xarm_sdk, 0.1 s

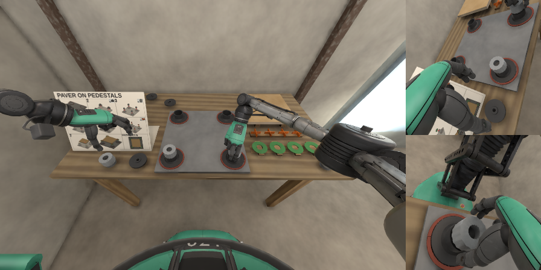R 466 -150 75, 0 0 -100, -92 39 0, 77, tips 15 1 124, 24 93 125, 6 93 125, -10 40 66, -21 39 59. L 401 298 232, 0 0 -100, -71 70 0, 84, tips 15 2 124, 23 -96 126, 6 -96 125, -10 -40 66, -21 -39 59. Base. Head 0 45. Camera 108 0 585, 66 0 -75, 0 -100 0
right.set_servo_cartesian([465.7, -150.1, 74.7, -180.0, -0.1, -112.8])
right.set_gripper_position(679)
right.move_thumb(15.3, 1.1, 124.4)
right.move_index(23.6, 92.5, 125.4)
right.move_middle(5.8, 93.1, 125.3)
right.move_ring(-9.7, 40.3, 65.9)
right.move_little(-21.2, 39.3, 59.2)
left.set_servo_cartesian([400.7, 298.1, 231.6, -179.8, -0.1, -134.6])
left.set_gripper_position(740)
left.move_thumb(15.3, 2.4, 124.5)
left.move_index(23.4, -96.0, 125.5)
left.move_middle(6.0, -96.4, 125.1)
left.move_ring(-9.8, -39.8, 66.0)
left.move_little(-21.2, -39.0, 59.2)
base.move(0.0, 0.0, 0.0)
head.move(-0.1, 45.0)

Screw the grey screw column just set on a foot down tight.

right.set_servo_cartesian([465.6, -150.2, 75.0, -180.0, -0.1, -112.8])
right.set_gripper_position(598)
right.move_thumb(15.3, 6.1, 124.4)
right.move_index(23.6, 87.5, 125.4)
right.move_middle(6.8, 88.1, 125.3)
right.move_ring(-9.7, 40.3, 66.1)
right.move_little(-21.0, 39.2, 59.3)
left.set_servo_cartesian([400.6, 298.0, 231.7, -179.8, -0.1, -134.6])
left.set_gripper_position(744)
left.move_thumb(15.4, 2.8, 124.4)
left.move_index(23.3, -95.9, 125.5)
left.move_middle(6.1, -96.6, 125.1)
left.move_ring(-9.8, -39.8, 66.1)
left.move_little(-21.0, -39.0, 59.3)
base.move(0.0, -0.1, 0.0)
